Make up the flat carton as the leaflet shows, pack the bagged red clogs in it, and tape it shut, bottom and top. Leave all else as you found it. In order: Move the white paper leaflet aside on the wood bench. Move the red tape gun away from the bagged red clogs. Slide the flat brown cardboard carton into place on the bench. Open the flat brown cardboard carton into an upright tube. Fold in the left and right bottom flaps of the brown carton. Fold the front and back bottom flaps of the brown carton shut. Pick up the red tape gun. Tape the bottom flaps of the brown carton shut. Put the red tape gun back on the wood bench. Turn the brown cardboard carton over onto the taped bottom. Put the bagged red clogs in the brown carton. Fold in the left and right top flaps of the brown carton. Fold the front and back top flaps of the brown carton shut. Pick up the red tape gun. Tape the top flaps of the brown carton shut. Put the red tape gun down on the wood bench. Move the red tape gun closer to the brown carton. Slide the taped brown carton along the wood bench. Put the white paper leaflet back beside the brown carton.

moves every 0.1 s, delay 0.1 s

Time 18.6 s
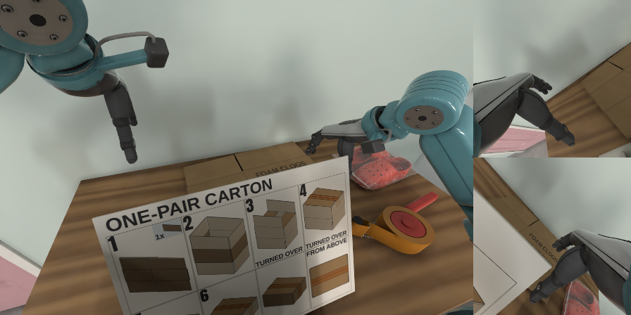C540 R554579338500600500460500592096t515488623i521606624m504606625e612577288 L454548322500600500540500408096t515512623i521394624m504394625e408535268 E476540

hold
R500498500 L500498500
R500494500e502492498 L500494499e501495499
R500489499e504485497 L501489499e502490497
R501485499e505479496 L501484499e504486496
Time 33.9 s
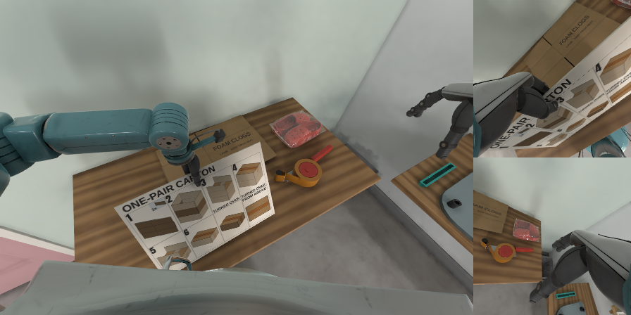C554 R600575322500600500507500600096t515488623i521606624m504606625e631561242 L474620315524587457543451424000t516448620i520436624m504435623e401560300 E504554

hold
Lm500506498
Lt503479488i499518493m500507498
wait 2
L500493501498500499500
L500486502497500498500
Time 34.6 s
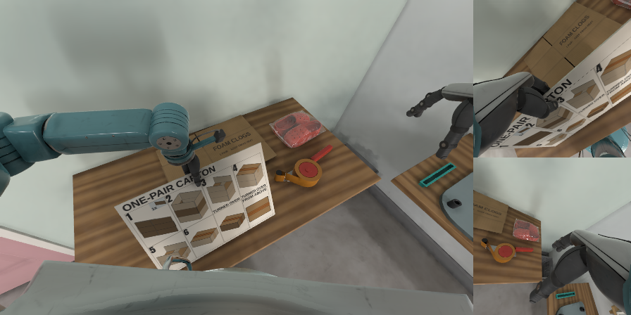C554 R600575322500600500507500600096t515488623i521606624m504606625e631561242 L474620315524587457543451424000t516448620i522437624m504436624e402560300 E504554

L500482502497500498500
L500481501497500498500
L499481500496500498500e497489502
L499483500496500498500e497488502
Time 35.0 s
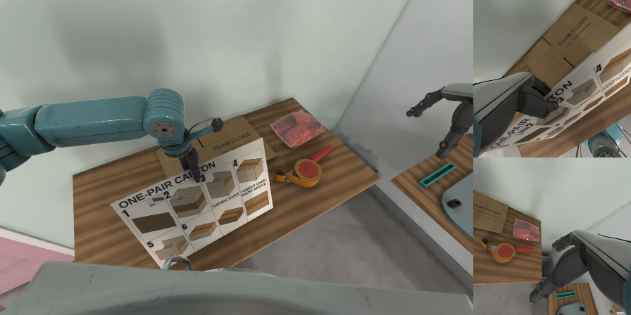C554 R600575322500600500507500600096t515488623i521606624m504606625e631561242 L474613315526585454542447426000t516449620i522437624m504436624e401558300 E504554

L500489501e498494501
L500496501499500499500
hold
hold
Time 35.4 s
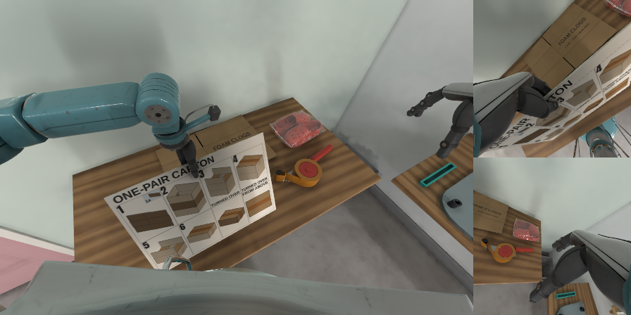C554 R600575322500600500507500600096t515488623i521606624m504606625e631561242 L474608315528583451541444428000t516449620i522437624m504436624e400555301 E504554

L500499500
hold
L489499502
L469499505t503478487i498519493
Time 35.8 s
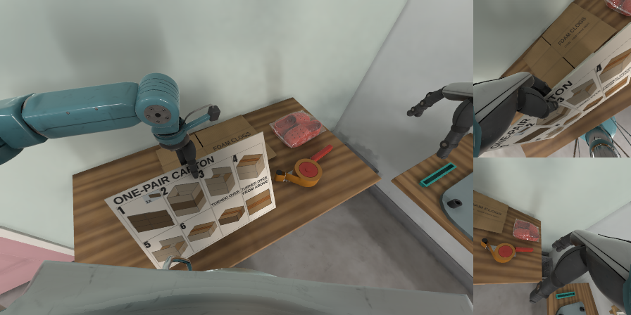C554 R600575322500600500507500600096t515488623i521606624m504606625e631561242 L474608315528583451541444428000t516449620i522437624m504436624e400555300 E504554

L454499507
L449499508500501500500
L450499509
L451499509
